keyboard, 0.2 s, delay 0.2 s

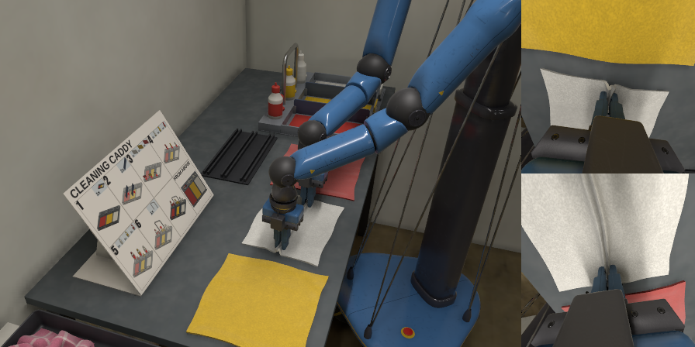R 138 872 1151, 0 100 -1, -91 0 41, 8. L 56 872 969, 0 100 0, -92 0 40, 7. Base. Camera 1708, 0 56 83, 100 0 0

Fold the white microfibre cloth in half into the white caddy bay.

R> d1 r10 x2 L> r10 x3
